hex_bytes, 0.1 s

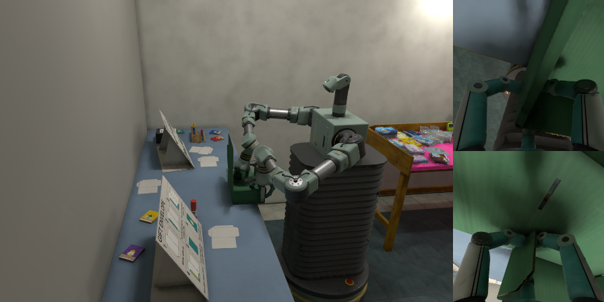R 57 893 1636, -30 95 -2, 1 -2 -100, 0, tips 0 -13 130, 3 3 131, -7 2 131. L 180 873 1436, 0 100 0, -82 0 58, 27, tips 0 23 135, 17 -10 131, -18 -11 135. Base. Camera 896, 0 40 92, 100 0 0

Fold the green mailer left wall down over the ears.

800800800800800800FCD8008008008008008008008008008047FE801800800800F63800800800800800800800800800800800800
